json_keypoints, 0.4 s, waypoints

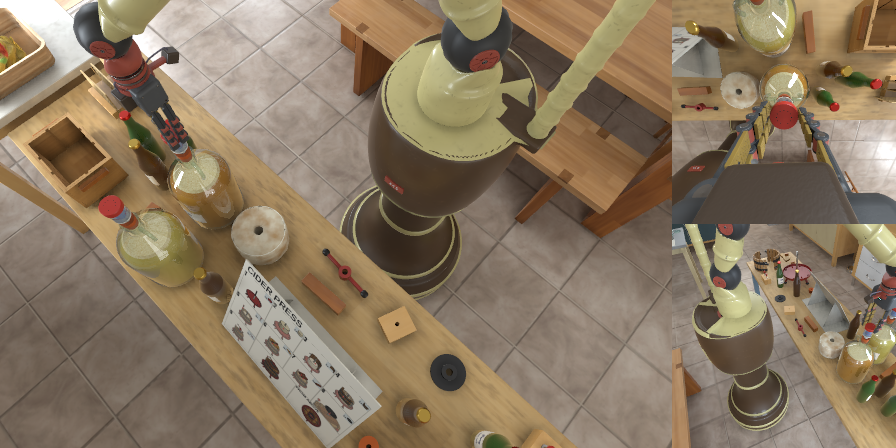R 527 -397 395, 0 1 -100, 1 -100 -1, 44. Base. Camera 669 226 1191, -27 -25 -93, -68 74 0
{"arm": {"points": [526.7, -397.4, 515.0, 526.6, -364.5, 395.2, 527.0, -428.9, 394.8]}, "base": [0.0, 0.0, 0.000]}

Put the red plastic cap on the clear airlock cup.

{"arm": {"points": [525.2, -395.4, 502.9, 525.3, -367.4, 383.0, 525.7, -422.5, 382.8]}, "base": [0.1, -0.1, 0.000]}
